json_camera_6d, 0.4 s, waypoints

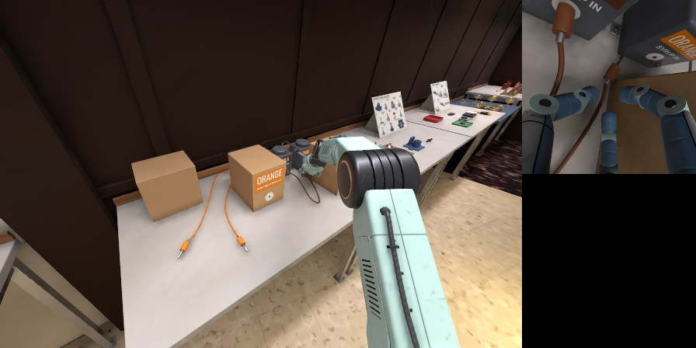R 220 -19 913, -2 24 97, 92 -38 11, 26, tips 0 -21 147, 18 11 146, -18 10 146. Base. Camera 564, 0 -83 -55
{"arm": {"position": [0.220, -0.019, 0.913], "rotation": [-0.400, -0.893, 0.208, 0.916, -0.384, 0.113], "gripper": 0.026, "thumb": [0.000, -0.021, 0.147], "index": [0.018, 0.011, 0.146], "middle": [-0.018, 0.010, 0.146]}, "base": [0.000, 0.000, 0.000]}

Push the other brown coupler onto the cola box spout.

{"arm": {"position": [0.228, -0.018, 0.918], "rotation": [-0.473, -0.856, 0.209, 0.881, -0.466, 0.081], "gripper": 0.026, "thumb": [0.000, -0.021, 0.147], "index": [0.018, 0.011, 0.146], "middle": [-0.018, 0.010, 0.146]}, "base": [0.000, 0.000, 0.000]}
